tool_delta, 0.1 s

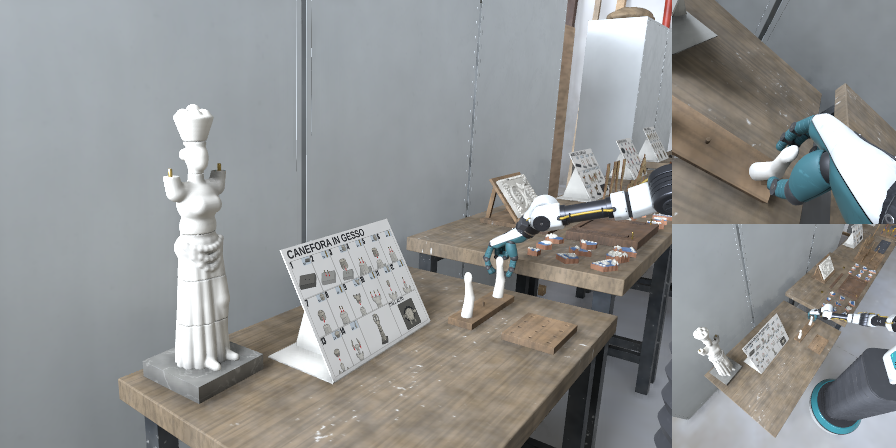R 489 487 1530, 0 100 0, -77 0 64, 36, tips 15 21 125, 24 72 126, 6 72 125, -10 40 66, -22 39 60. Base. Camera 585, 0 22 97, 100 -1 0

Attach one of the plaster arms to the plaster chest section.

R500500500500500500492t500506500i500495500m500495500r500500500l501500500 B500500500
